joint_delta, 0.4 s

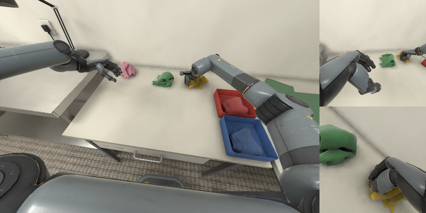R joints 65 39 -58 58 -124 54 -149, 736 -121 815, 1 0 -100, 100 6 1, 0, tips 18 43 121, 25 58 124, 6 56 123, -13 42 57. L joints 69 101 -74 108 143 -33 8, 574 284 969, -6 -71 -71, -100 8 0, 46, tips 17 -15 124, 26 -78 125, 6 -78 125, -15 -78 121. Torso joints 567. Base. Head 6 52. Camera 124 8 1315, 61 6 -79, 10 -99 0

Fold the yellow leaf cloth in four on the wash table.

R501498499497503505496500t503527486i499483493m500484492r500501499 L500498500498499499501501t500500500i500500500m500500500r500500500 E499500
